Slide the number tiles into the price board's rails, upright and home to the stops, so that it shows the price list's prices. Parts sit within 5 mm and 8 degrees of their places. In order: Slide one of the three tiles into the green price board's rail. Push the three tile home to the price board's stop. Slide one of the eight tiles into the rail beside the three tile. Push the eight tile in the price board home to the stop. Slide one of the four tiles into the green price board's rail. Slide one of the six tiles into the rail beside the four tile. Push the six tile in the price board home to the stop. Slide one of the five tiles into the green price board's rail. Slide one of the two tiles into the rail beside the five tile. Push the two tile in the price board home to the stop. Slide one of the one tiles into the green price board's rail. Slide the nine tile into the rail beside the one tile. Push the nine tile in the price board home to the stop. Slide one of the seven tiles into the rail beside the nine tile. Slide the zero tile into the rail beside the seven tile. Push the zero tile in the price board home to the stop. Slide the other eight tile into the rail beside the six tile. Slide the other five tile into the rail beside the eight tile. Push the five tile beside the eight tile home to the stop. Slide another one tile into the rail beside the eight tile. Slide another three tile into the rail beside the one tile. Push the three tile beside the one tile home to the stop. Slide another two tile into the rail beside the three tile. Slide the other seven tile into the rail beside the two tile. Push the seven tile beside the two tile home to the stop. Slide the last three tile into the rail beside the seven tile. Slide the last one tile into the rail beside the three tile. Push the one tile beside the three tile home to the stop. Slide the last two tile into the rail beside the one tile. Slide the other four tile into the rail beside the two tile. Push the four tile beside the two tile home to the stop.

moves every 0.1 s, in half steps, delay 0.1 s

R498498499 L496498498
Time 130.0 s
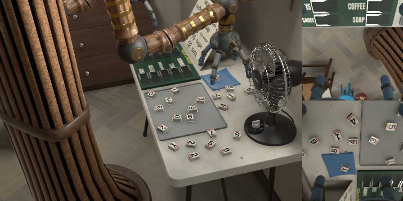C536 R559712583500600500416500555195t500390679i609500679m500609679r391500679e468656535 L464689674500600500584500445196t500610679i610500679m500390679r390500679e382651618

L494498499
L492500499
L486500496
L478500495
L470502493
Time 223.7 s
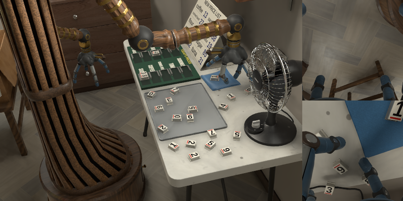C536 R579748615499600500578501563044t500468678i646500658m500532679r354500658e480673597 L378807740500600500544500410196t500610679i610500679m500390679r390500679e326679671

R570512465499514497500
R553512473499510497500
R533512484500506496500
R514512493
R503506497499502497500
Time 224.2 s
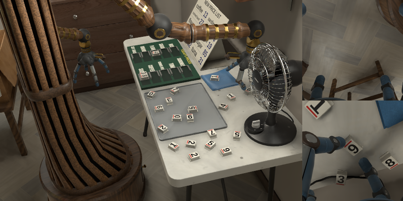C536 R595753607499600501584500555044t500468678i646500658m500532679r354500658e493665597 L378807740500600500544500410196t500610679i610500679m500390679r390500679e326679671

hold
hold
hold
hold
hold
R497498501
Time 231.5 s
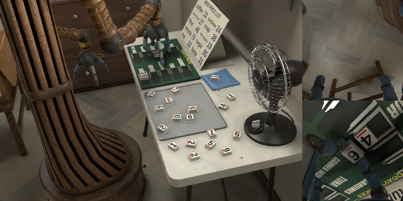C536 R486752701500600500598500522031t500474678i621500674m500525678r379500674e440685607 L378807741500600500544500410196t500610679i610500679m500390679r390500679e326679671

Ri512500492r486500491
Ri512500491r487500491
Ri512500491r491500493
hold
hold
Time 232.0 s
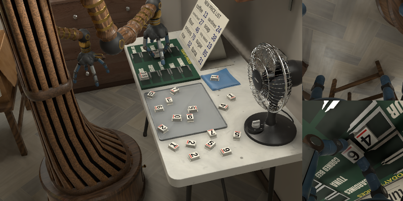C536 R486752701500600500598500522031t500474678i639500661m500525678r360500661e440685607 L378807741500600500544500410196t500610679i610500679m500390679r390500679e326679671

hold
hold
R498502499
R497506501
R496508500
R496508500
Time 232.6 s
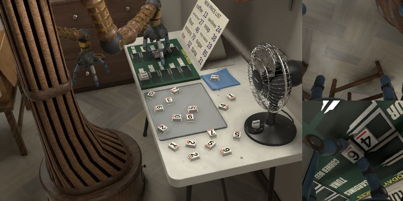C536 R486753701500600500598500522031t500474678i640500661m500525678r360500661e440685607 L378807741500600500544500410196t500610679i610500679m500390679r390500679e326679671

R496508498
R499506497
R499504497
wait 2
R499500497500502500500t500504498m500494497
Rt500499500m500499500
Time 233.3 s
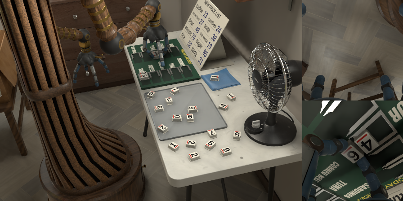C536 R485755701500600500598500521031t500474678i640500661m500525678r360500661e440685607 L377807740500600500544500410196t500610679i610500679m500390679r390500679e326679671

Rm500501500
Rt500498500m500502500
Rt500498500m500502500
Rt500497500m500503500
Rt500496500i503500499m500505500r498500499
Rt500496500i501500500r499500500
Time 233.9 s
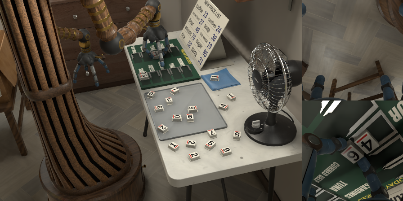C536 R485755701500600500598500521038t500471679i640500661m500528679r360500660e440685607 L378807741500600500544500410196t500610679i610500679m500390679r390500679e326679671

hold
Rt500499500i502500500r499500500
R501498494i501500500m500501500
R501498487i503500498r498500499
R503498477i501500499r497500498
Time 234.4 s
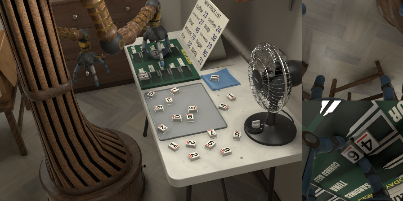C536 R485755700500600500598500521045t500467679i643500660m500532679r357500660e440685606 L378807741500600500544500410196t500610679i610500679m500390679r390500679e326679671

R506500468i503500497
R506500468i505500496
R504498476i505500496
R502498486
R501498494i503500497
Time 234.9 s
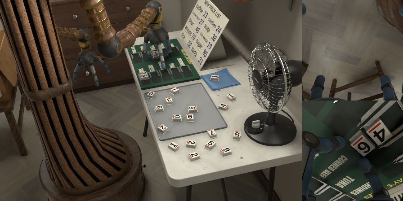C536 R487755694500600500598500521045t500467679i645500659m500532679r354500657e438687602 L377807740500600500544500410196t500610679i610500679m500390679r390500679e326679671

hold
hold
Rt500503500m500498500
Rt500508500m500492500
Rt500512500m500488500
Rt500512500m500488500
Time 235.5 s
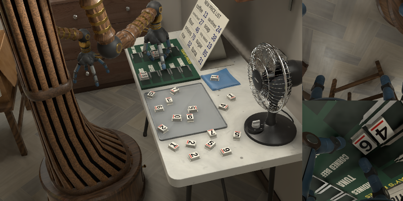C536 R487755694500600500598500521037t500472679i646500657m500529679r354500658e438687602 L378807741500600500544500410196t500610679i610500679m500390679r390500679e326679671

Rt500512500m500487500
Rt500504498i499500501m500493497r501500501
Rt500514492i494500505m500479488r506500505
Rt500524484i493500506m500466475r507500506
Rt500528481i492500506m500462470r508500506
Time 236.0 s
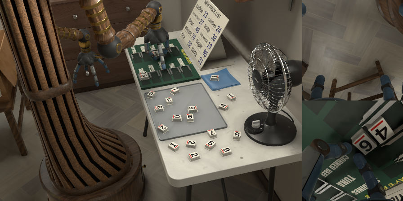C536 R487755694500600500598500521006t500486676i645500658m500512676r355500659e438687602 L378807741500600500544500410196t500610679i610500679m500390679r390500679e326679671

Rt500495505i504500497m500508507r496500496
Rt500499500i504500497m500499500r496500497
Rt500513491i498500502m500482487r501500501
Rt500499501i502500498m500502502r497500498
R498498504t500508496i499500500m500489494r502500502
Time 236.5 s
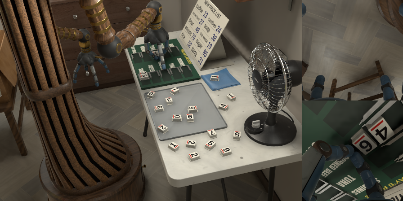C536 R487755694500600500598500521000t500491675i642500661m500505673r358500661e438687602 L378807741500600500544500410196t500610679i610500679m500390679r390500679e326679671

R498498510t500517489i496500503m500477483r505500504
R495498515t500496503i503500497m500507505r498500498
R494498519t500503499i501500499m500497499r498500498
R494500519t500496503i506500495m500508505r494500494
R494498519
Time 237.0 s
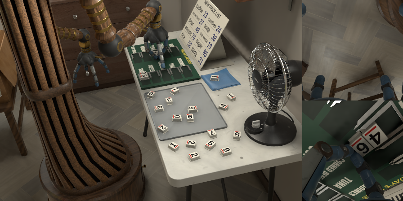C536 R486755697500600500598500521000t500489677i643500660m500507676r357500661e439686604 L377807741500600500544500410196t500610679i610500679m500390679r390500679e326679671

R494498519
R494498519r498500499
R495498517
R495498515
R497498512
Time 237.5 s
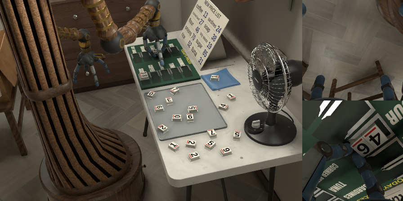C536 R485755703500600500598500521006t500487679i647500657m500513679r353500657e441684609 L378807741500600500544500410196t500610679i610500679m500390679r390500679e326679671

R499498508
hold
hold
R499496497
R501490494
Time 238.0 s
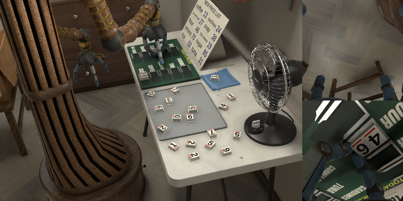C536 R484755705500600500598500521006t500487679i647500657m499513679r354500657e441684610 L378807740500600500544500410196t500610679i610500679m500390679r390500679e326679671

R501486492
R501482494
R498484495
R499488497
hold
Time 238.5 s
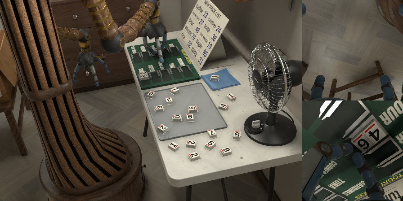C536 R484751704500600500598500521006t500487679i647500657m500513679r354500657e441684609 L377807741500600500544500410196t500610679i610500679m500390679r390500679e326679671

hold
hold
R500490496t500495500m500505500
R501482492t500489500m500511500
R505478474t500484500m500516500
R512478453t500485500m500516500
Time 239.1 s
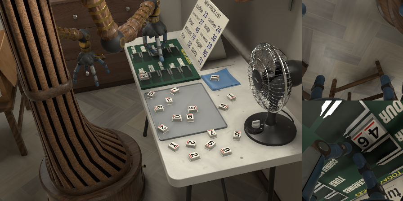C536 R485748703500600500598500521019t500480679i647500657m500519679r354500657e440685608 L378807741500600500544500410196t500610679i610500679m500390679r390500679e326679671

R519482432t500491500
R524488417500502500500
R527490409
R531490406498504499500
R531492405
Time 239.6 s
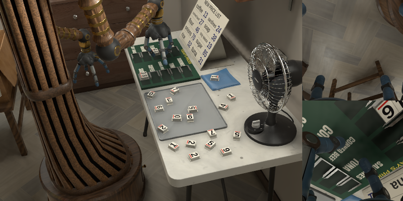C536 R491744682500600501598500520045t500468679i647500657m500532679r354500657e434688594 L377807740500600500544500410196t500610679i610500679m500390679r390500679e326679671

R532496403
R531496405500502500500
R531496406500504500500
R528500407
R526502407497502501500
